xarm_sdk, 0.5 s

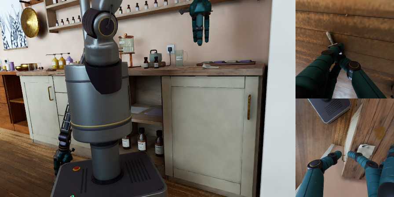R 616 -51 1074, -1 0 -100, 52 86 0, 21, tips 0 -26 232, 37 163 208, 0 23 235, -37 156 213. L -363 521 66, -19 15 -97, 76 -60 -24, 0, tips 0 -36 223, 37 -15 249, 0 -55 252, -37 -15 249. Camera -14 -1203 992, 24 95 -20, 97 -25 -5
right.set_servo_cartesian([616.3, -51.1, 1074.0, 180.0, -0.5, 148.9])
right.set_gripper_position(90)
right.move_thumb(0.0, -26.2, 231.8)
right.move_index(36.8, 163.2, 207.6)
right.move_middle(0.0, 23.4, 234.8)
right.move_ring(-36.8, 156.5, 213.4)
left.set_servo_cartesian([-362.9, 521.1, 65.9, -166.1, -0.1, 51.7])
left.set_gripper_position(0)
left.move_thumb(0.0, -35.5, 223.3)
left.move_index(36.8, -14.5, 248.7)
left.move_middle(0.0, -54.8, 252.2)
left.move_ring(-36.8, -14.6, 249.0)

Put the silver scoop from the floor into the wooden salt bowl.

right.set_servo_cartesian([616.2, -51.0, 1074.1, 179.9, -0.5, 148.9])
right.set_gripper_position(91)
right.move_thumb(0.0, -26.7, 231.8)
right.move_index(36.9, 164.8, 206.6)
right.move_middle(0.0, 23.7, 234.5)
right.move_ring(-36.9, 163.7, 206.0)
left.set_servo_cartesian([-362.8, 521.9, 52.5, -166.0, -0.2, 51.7])
left.move_thumb(0.0, -55.9, 205.6)
left.move_index(36.9, -15.1, 248.6)
left.move_middle(0.0, -25.2, 249.0)
left.move_ring(-36.9, -15.3, 249.0)
